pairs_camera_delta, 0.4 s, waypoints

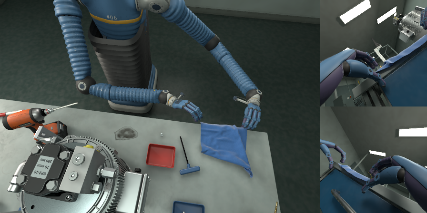R 202 64 928, 67 74 -8, 20 -28 -94, 47, tips 15 10 144, 23 72 142, 6 72 142, -10 73 137. L 448 108 905, -41 91 -10, 14 17 98, 51, tips 15 -9 144, 23 -74 142, 6 -75 142, -11 -75 137. Camera 837, 1 -47 -88

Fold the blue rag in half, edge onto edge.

R: position x=+24 y=+20 z=-15 thumb thumb_x=+0 thumb_y=-1 thumb_z=+0 index index_x=+0 index_y=+0 index_z=+0 middle middle_x=+0 middle_y=+0 middle_z=+0 ring ring_x=+0 ring_y=+0 ring_z=+0 | L: position x=-5 y=+12 z=-12 rotation rx=+11.0 ry=+4.8 rz=-2.3 thumb thumb_x=+0 thumb_y=+0 thumb_z=+0 index index_x=+0 index_y=-1 index_z=+0 middle middle_x=+0 middle_y=+0 middle_z=+0
